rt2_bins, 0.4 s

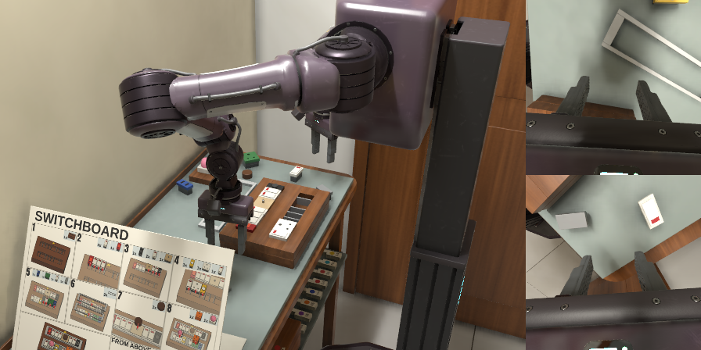R 255 -272 115, 0 0 -100, 86 -52 0, 53. L 324 182 109, -1 10 -100, 99 12 0, 59. Base. Camera -171 1081 935, 35 -77 -53, -91 -40 -1

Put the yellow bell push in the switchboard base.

0 128 128 128 128 128 128 133 154 186 122 134 129 135 117 128 128 128
